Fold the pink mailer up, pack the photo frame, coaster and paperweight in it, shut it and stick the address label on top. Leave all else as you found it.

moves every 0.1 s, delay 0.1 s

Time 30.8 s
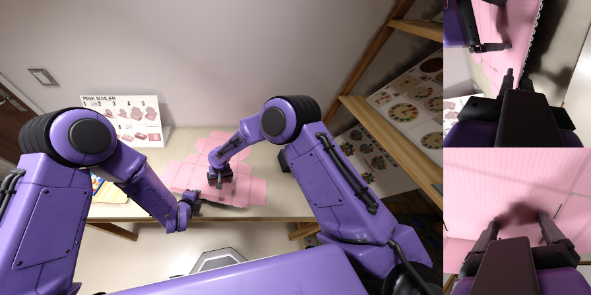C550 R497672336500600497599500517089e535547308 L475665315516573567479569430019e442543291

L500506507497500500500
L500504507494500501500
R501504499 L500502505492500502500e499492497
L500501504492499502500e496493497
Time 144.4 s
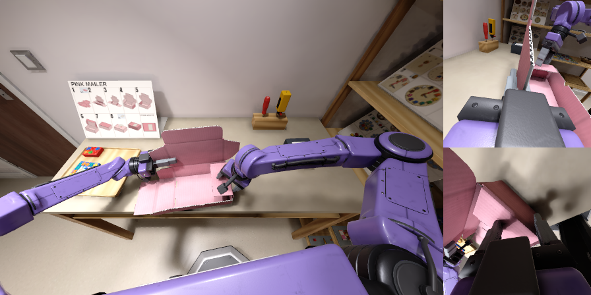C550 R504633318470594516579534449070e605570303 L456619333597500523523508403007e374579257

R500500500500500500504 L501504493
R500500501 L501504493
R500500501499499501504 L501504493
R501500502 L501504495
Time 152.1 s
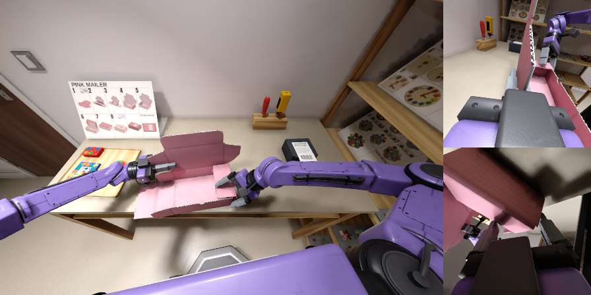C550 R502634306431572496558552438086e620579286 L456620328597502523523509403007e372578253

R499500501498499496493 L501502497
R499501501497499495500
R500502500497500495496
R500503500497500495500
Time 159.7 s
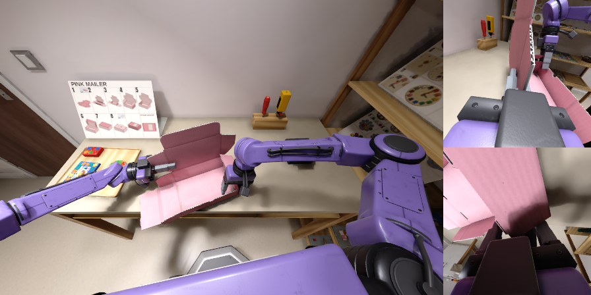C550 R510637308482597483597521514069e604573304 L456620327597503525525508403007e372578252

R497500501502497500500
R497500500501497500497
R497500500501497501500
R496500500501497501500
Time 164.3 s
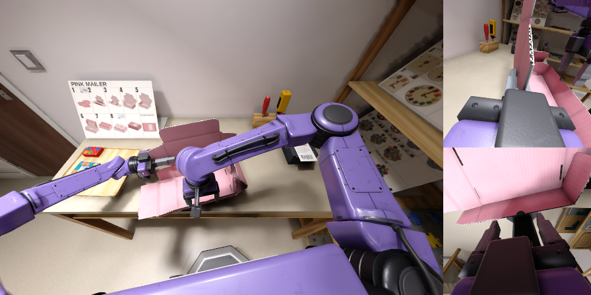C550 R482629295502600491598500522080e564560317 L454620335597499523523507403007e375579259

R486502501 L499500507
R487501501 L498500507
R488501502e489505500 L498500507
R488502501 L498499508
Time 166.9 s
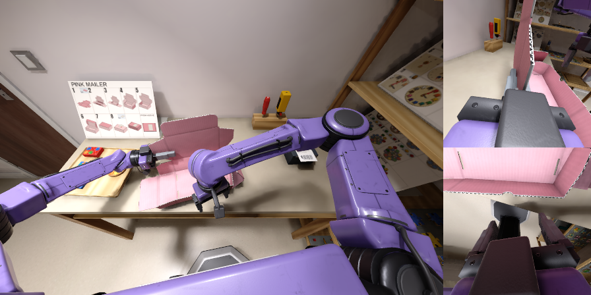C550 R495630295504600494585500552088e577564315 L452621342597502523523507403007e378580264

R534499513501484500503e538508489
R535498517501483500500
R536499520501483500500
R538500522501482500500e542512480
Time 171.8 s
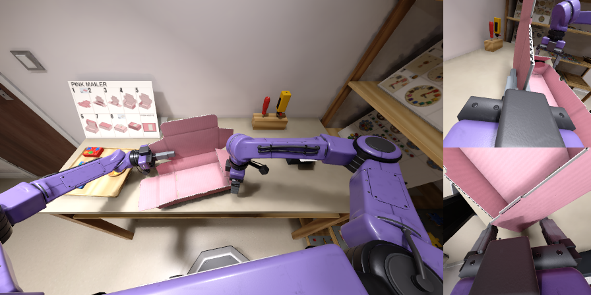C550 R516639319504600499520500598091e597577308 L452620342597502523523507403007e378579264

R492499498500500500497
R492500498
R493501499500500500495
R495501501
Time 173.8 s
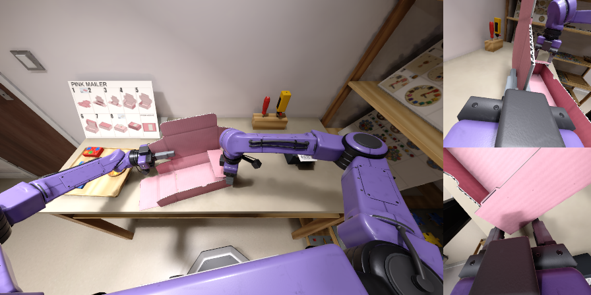C550 R511639326504600500520500598059e593578310 L452620343597502523523507403007e378579264

R497500504
R497500503
R497500503
R498500502
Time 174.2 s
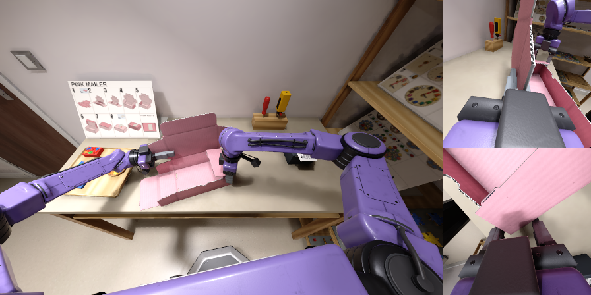C550 R511639327504600500520499598059e592578311 L452620343597503524523508403007e378579264

hold
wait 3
L503502498500501500500
L504502498
L505502497
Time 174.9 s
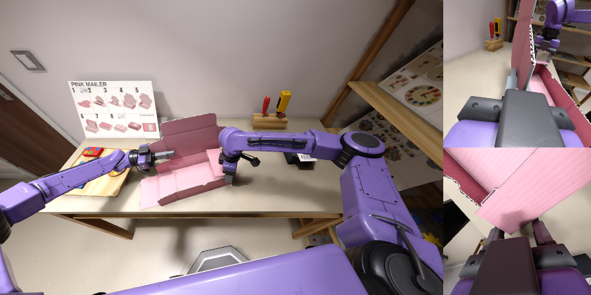C550 R511639327504600500520499598059e592578311 L452620342597503524523508403007e378579264

L506502497
L506502496500500500500
L507503496
L507503496500501500500
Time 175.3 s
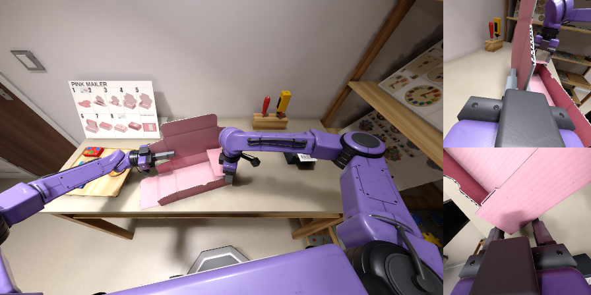C550 R511639327504600500520499598059e592577311 L452620342597503524524509403007e377579263

L507503496500501500500
L508503497502501501500
L508503497503501501500
L508503498503501501500
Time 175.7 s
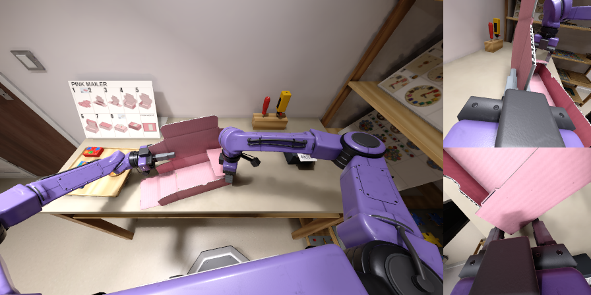C550 R511639327504600500520499598059e592578311 L453620341597503524524512404007e377579262

L507503498503501501500
L506503498503501501500
L506503499502501501500
L505503499501501501500
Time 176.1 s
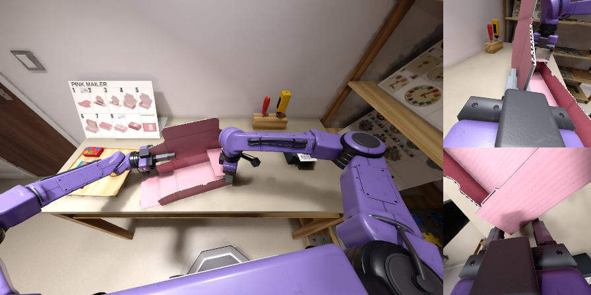C550 R511639327504600500520499598059e592577311 L453620340597503524523518404007e377579262

L505503500
hold
hold
hold
R498499499497499502506e502505499
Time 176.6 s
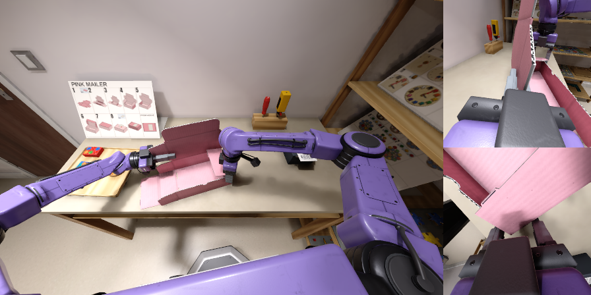C550 R511639327504600500520499598059e592577311 L453620340597503524523519405007e377579262

R498498497496499503513
R499498496494498504500
R499499496494499504500
R498498497494500505500
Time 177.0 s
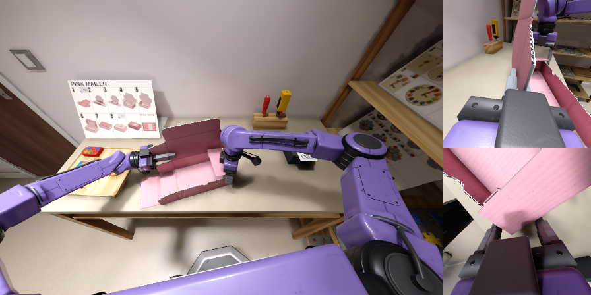C550 R511638326501600494519506598073e593578310 L454620340597503524523519404007e377579262

R497498497494501506504
R497497497494502507500
R498497498493502507503
R498497498493502507500
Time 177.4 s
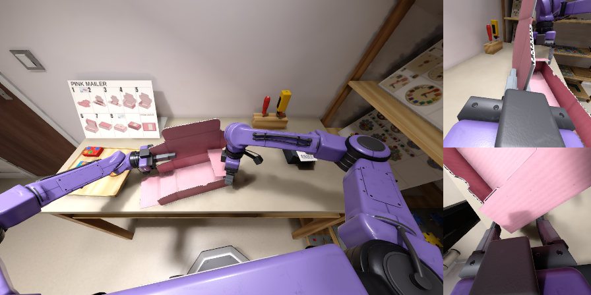C550 R511637325493599487521515597080e595579309 L454620340597503524523519404007e377579262

R499497499493502507503
R498497499493503508500
R498497499492503508503
R499497499492503508500
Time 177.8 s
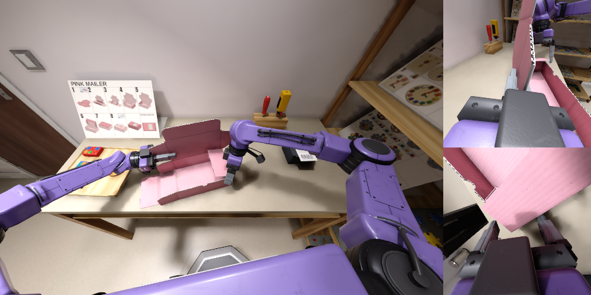C550 R510636325484596478523525594087e598581307 L454620340597503524522519404007e377579262

R499497499492503508500
R499497499492505508500
R499497499492506507500e507508494
R498497500492506507500
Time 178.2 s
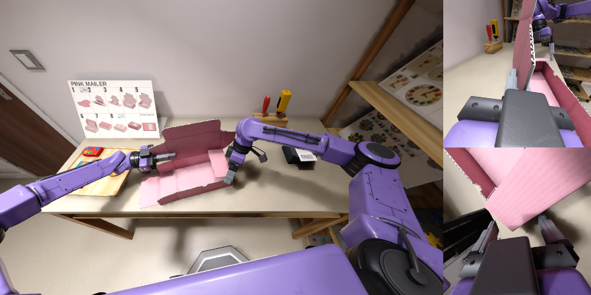C550 R510634325473591470526537589087e601582305 L454620340597503523522519404007e377579262

R498498500492506507505
R497498501492507507500
R498498502491507507500
R497498502491508507500
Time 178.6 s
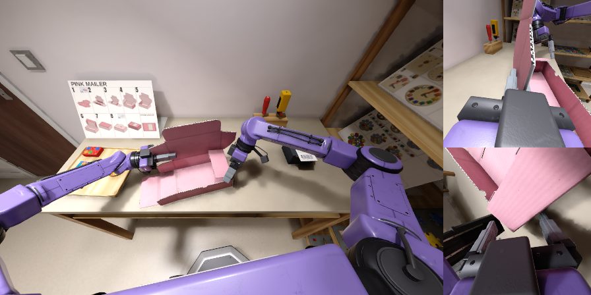C550 R509633325462585463529549582092e603585303 L454620340597503523522519404007e377579262

R498498502492508507500
R497497502493509506500
R498496502493510505497
R497497501493511504507
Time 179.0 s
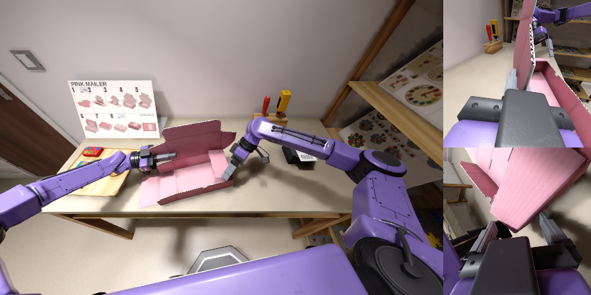C550 R508632326452578460534559573089e605586301 L454620340597503523522519404007e377579262

R497497501493511504500
R497498502493511504500
R497498503493511503496
R497499503494511502500
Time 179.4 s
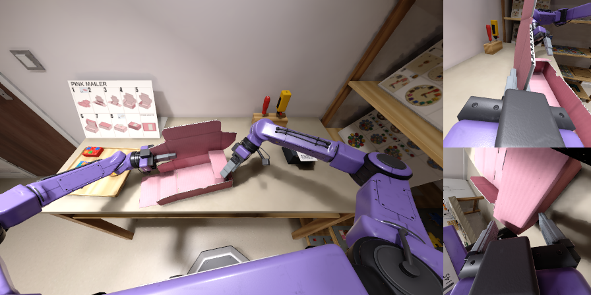C550 R507631327442572461541566562085e607586299 L454620340597503523522519404007e377579262

R497500503495511500500e504503495
R498500504495511499500
R498500504495512498494
R497501504496512498500
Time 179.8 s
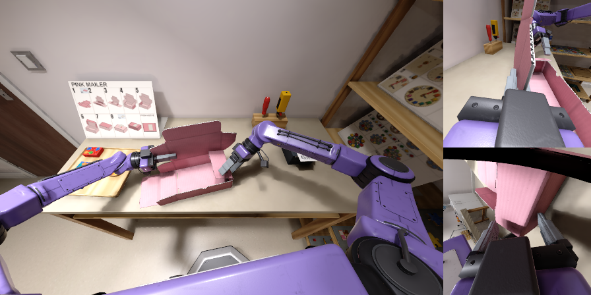C550 R506631328438570465550570551080e609587298 L454621340597503523522519404007e377579262

R497502504496512498497
R497502504497511498500
R498502503497511498497
R498501503498511498500
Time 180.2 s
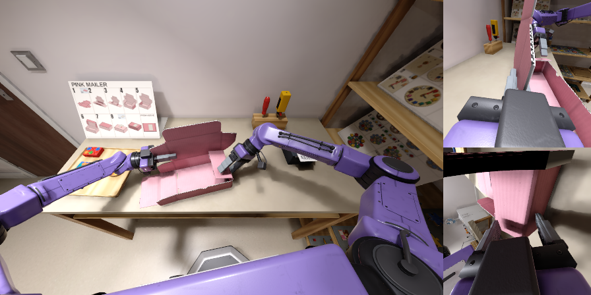C550 R504632329435571472559570540074e610586297 L454621340597503523522519404007e377579262

R499501503498510497497
R499502502499508496500
R499503501500506494497
R499504501501503492500
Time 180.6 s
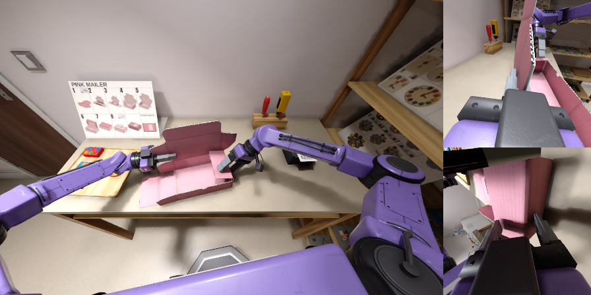C550 R504632330436574478567567532068e611585297 L454621340597503523522519404007e377579262

R499504501502502491497e494498506
R500503501502501491500
R500502501502501492500
R500502501502501493500
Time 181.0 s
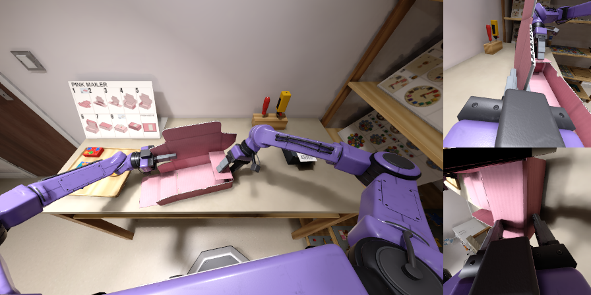C550 R504634330444581481575559532065e608584299 L454621340597503523522519404007e377579262

R500502501502501493495
R499502501502501493500
R499502501501501494500
R500502500501501496500
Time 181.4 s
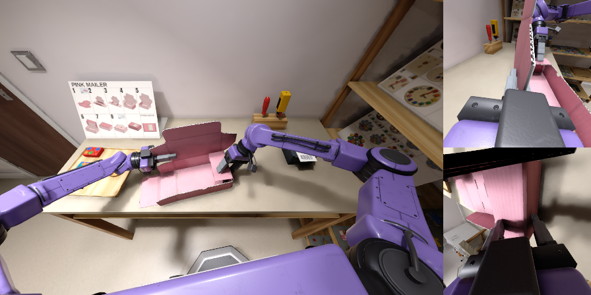C550 R503635331452586484580551532060e606582301 L454621340597503523522519404007e377579262

hold
R500501500
hold
hold
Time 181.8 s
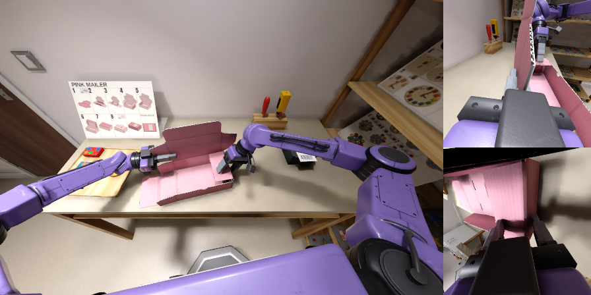C550 R503635330453587484581550532060e606581302 L454621340597504523522519404007e377579262

hold
R500500501500500499500
R500501502500500498500
R499501503500500496500
R499502504500500494500
R499502503501500493503
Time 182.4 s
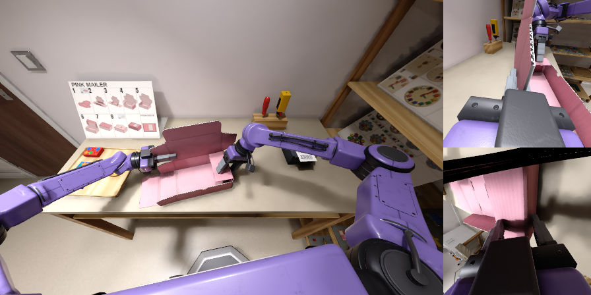C550 R503635331456588484583547531060e604580303 L454621340597504523522519404007e377579262

R500503502501501492500
R500504502501501492494
R500504501501501491500
R500504500501501491496
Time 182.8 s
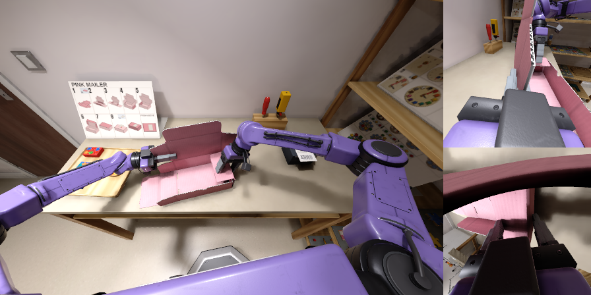C550 R503636332465592486587538531058e600578306 L455621340597504523522519404007e377579262

R499505499502501491500e489497507
R500506499503501491500
R500506499503502491500
R501506500503502490494
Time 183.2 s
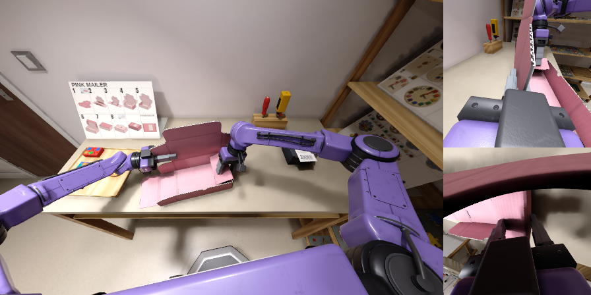C550 R503639331475596489591527531054e596577309 L455621340597504523522519404007e377579262

R501505501503502490500
R502506501503502491495
R502506501503502491500
R503506501503502492495
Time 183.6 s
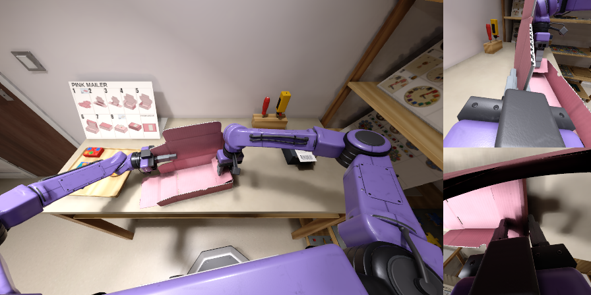C550 R503641331487599493595515529044e591574311 L455621340597504523522519404007e377579262

R503506501502502492500
R503506500502502493494e491500504
R502507500501502494500
R502507500501501496495
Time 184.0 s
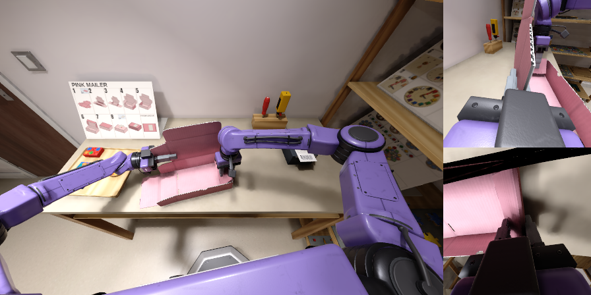C550 R504642332496600496596505526034e588573313 L455621340597504523522519404007e377579262

R503507500501501497500
R502507500501501497500
R502505500
hold
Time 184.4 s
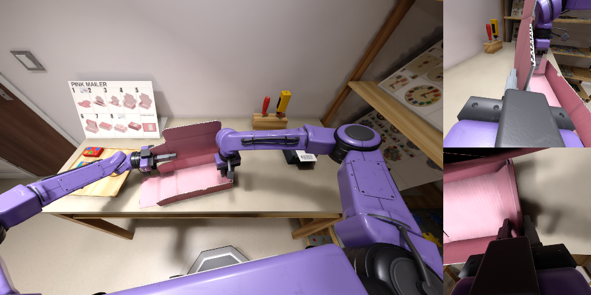C550 R505644332501600497597500525029e587573313 L455621340597504523522519404007e377579262

hold
hold
hold
R500501500500500500497
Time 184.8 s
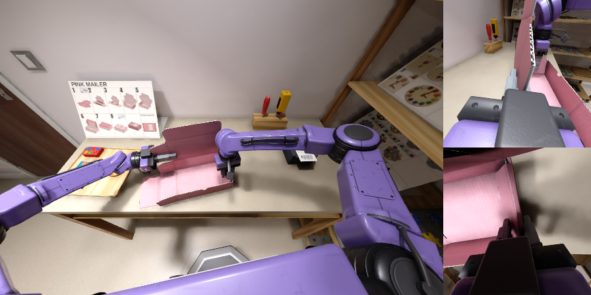C550 R505645332501600497597500525029e587573313 L455621340597504523522519404007e377579262

R500501500500500500505
R501502500
R500502500499500500505
R501502501
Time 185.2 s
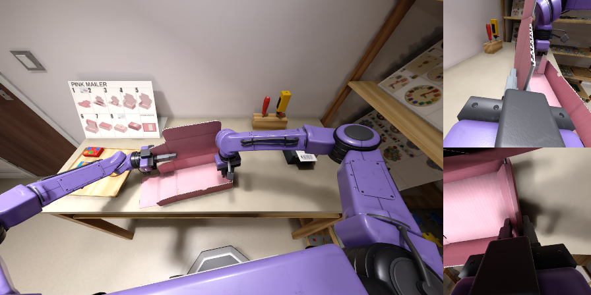C550 R505645332501600497597500525022e587573313 L454621340597504523522519404007e377579262

R501503501500500500505
R502503502
R502504502500500499505
R502505502
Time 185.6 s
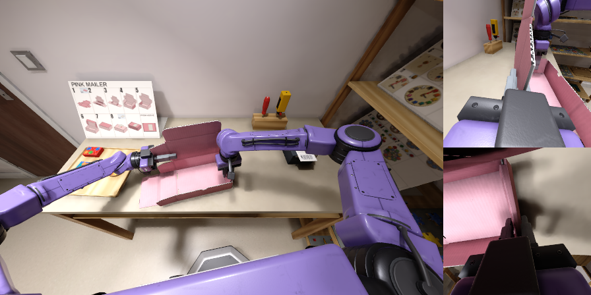C550 R506645332500600497597501525018e588573313 L454621340597504523522519404007e377579262

R502505502500500499504
R502506501
R502507501500500499505
R502508501
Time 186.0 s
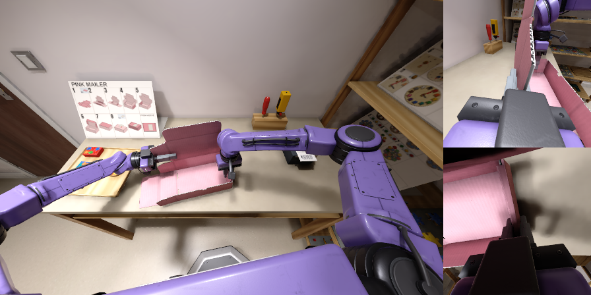C550 R506646332500600497597501525015e588573313 L454621340597504523522519404007e377579262

R501508500
R501508500
R501508500500500500505
R501508501
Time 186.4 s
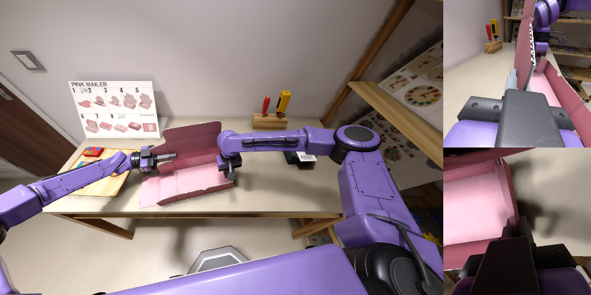C550 R507647332501600497597500525015e588574313 L455621340597504523522519404007e377579262

R501509501
R501509501
hold
R501507501
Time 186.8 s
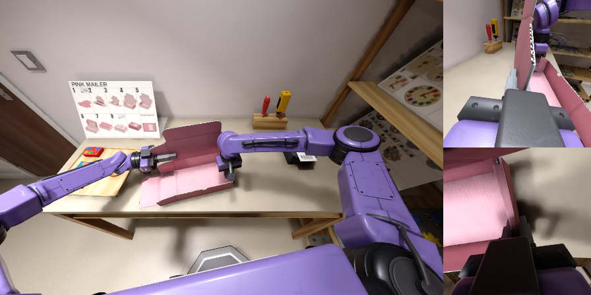C550 R507648332501600497597500525014e588574313 L455621340597504523522519404007e377579262

hold
hold
hold
hold
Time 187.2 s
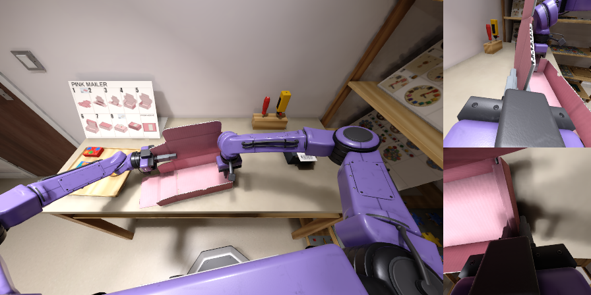C550 R507648332500600497597500525014e588574313 L455621340597504523522519404007e377579262

hold
hold
hold
R501504501500500499490
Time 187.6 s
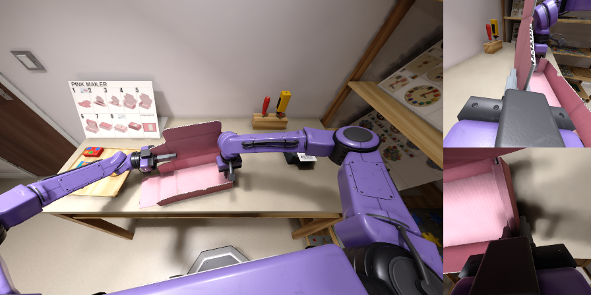C550 R507648332500600497597500525013e588574313 L455621340597504523522519404007e377579262

hold
hold
R500504501
hold
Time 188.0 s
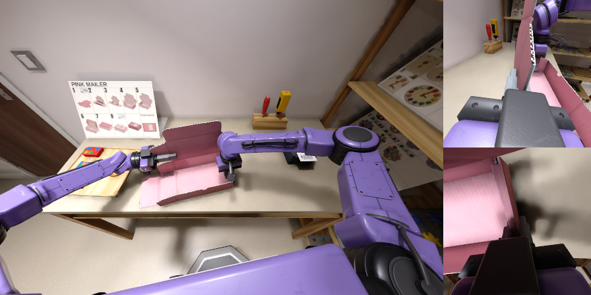C550 R507648332501600497597500525012e587574313 L455621340597504523522519404007e377579262

hold
hold
hold
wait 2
R500505501
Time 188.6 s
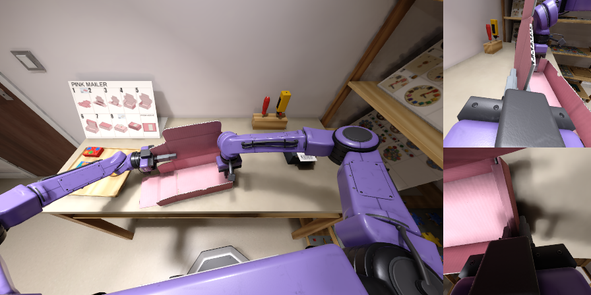C550 R507648332501600497597500525012e587574313 L454621340597504523522519404007e377579262

R500506501
R500507501
R500508501
R500510501
R500511501
R500512501e499509500
R500513501
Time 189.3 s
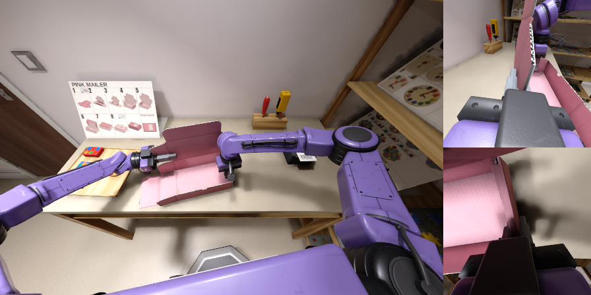C550 R507649333501600497597500525013e587575314 L454621340597504524523519404007e377579263

R500514501
R500515501
R500515501
R501514501
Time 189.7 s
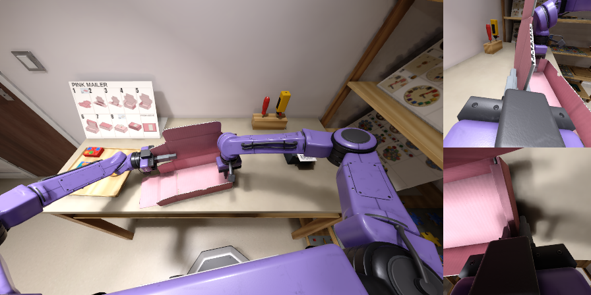C550 R507650333501600498597500525013e587576314 L454621340597504524522519404007e377579263

R501513501
hold
hold
hold
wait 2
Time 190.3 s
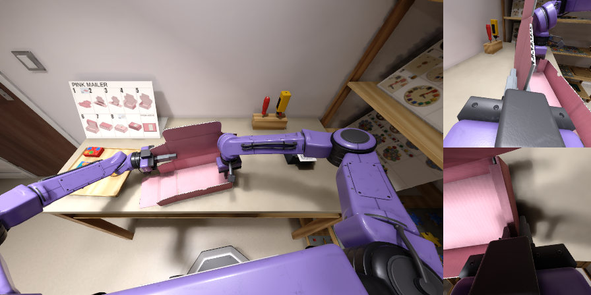C550 R507651333501600498597500525012e587576314 L454621340597504524522519404007e377579263

R501510500
R501508500499500500504
R500506500
R500504500499500500508
R500502500
R500499500500500500509
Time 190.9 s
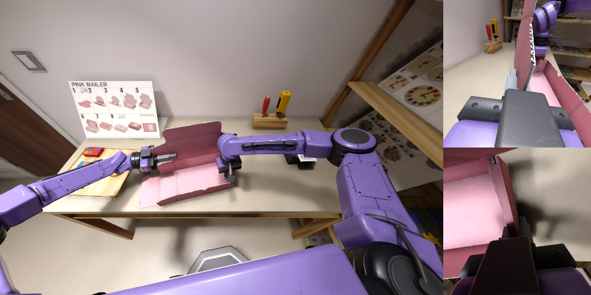C550 R507651332501600497597500525013e587576313 L455621340597504523522519404007e377579262

R500498501502500500500
R500497503504500501500
R499497505507500502500
R498497507509500503500
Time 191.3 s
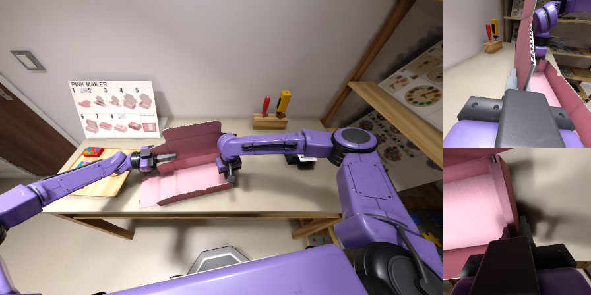C550 R507650333500600500597500525014e588575312 L455621339597503523522518404007e377579262

R497497508511500503500e505502498
R497496509512500503500
R497496509512500503500
R496496509512500503500
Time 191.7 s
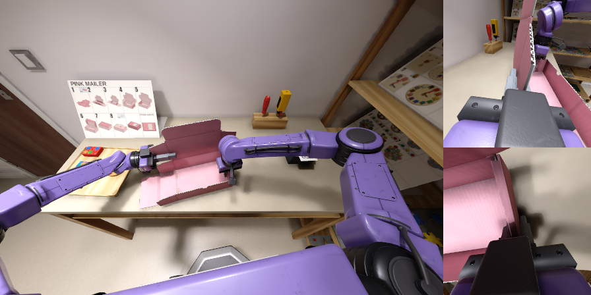C550 R506648335497599513597500525015e590574312 L454619340597503524523519404007e376578261

R496496508512501503500
R496496507512501503500
R496495507512501503500
R496495507512500503500e503504498
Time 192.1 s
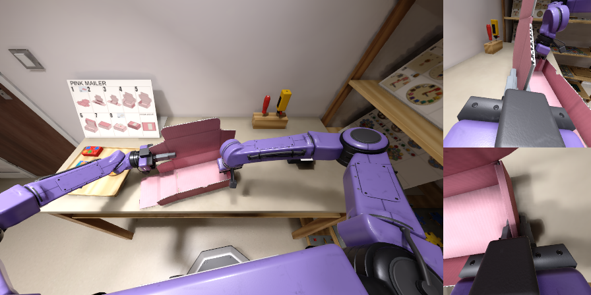C550 R506647338493596528597500525016e592574311 L454619340597503524523519404007e377578261

R497495507511500503500
R497495506511500503500
R497496506510501502500
R497496505509501502500
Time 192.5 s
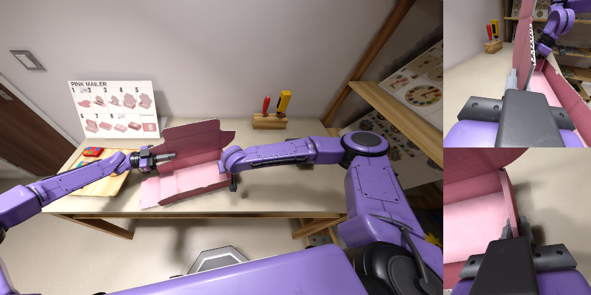C550 R505647340490591540597500526016e594577310 L454621340597503524523519404007e377579262

R497496505508501502500
R497496504508501502500
R497497504507500502500
R498498503506500501500
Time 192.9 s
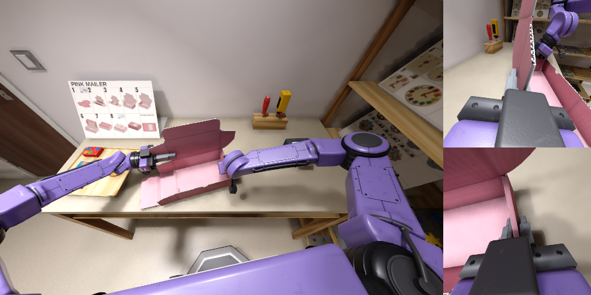C550 R504646342487586549597500525016e594577309 L454620340597504524523519404007e377579262

R498498503
R498499502502501500500
hold
hold
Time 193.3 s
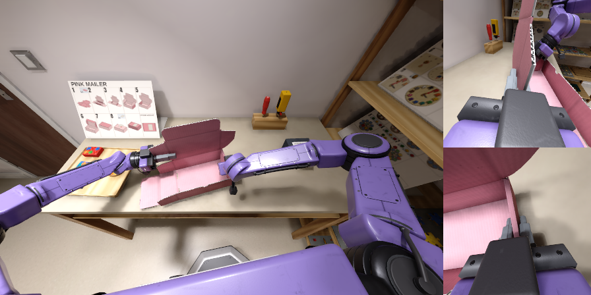C550 R504646342486584552597500526015e595577309 L454620340597504524523519404007e377579262

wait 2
R499500501501499499500
R500501501501498499500
R500502502500498499500
R501502501500498499500
